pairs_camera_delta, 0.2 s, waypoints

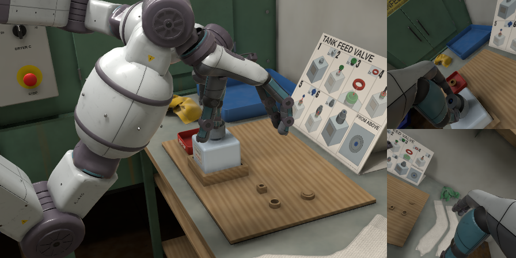R 87 -2 946, 8 90 42, 98 -15 13, 119, tips 21 -13 152, 30 130 154, 6 130 155. L 52 -32 1370, 7 90 43, 17 41 -89, 18, tips 21 -30 153, 23 -82 155, 9 -55 89. Base. Camera 732, -7 -90 -43

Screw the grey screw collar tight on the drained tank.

R: position x=+0 y=+0 z=+0 rotation rx=+0.1 ry=-0.1 rz=+0.1 | L: position x=+0 y=+0 z=+0 rotation rx=+0.2 ry=+9.0 rz=+4.3 grip=-15 thumb thumb_x=+1 thumb_y=-14 thumb_z=-3 index index_x=+2 index_y=+14 index_z=-3 middle middle_x=+0 middle_y=+0 middle_z=-3 | base forward=+1 left=+1 turn_left=+0.0
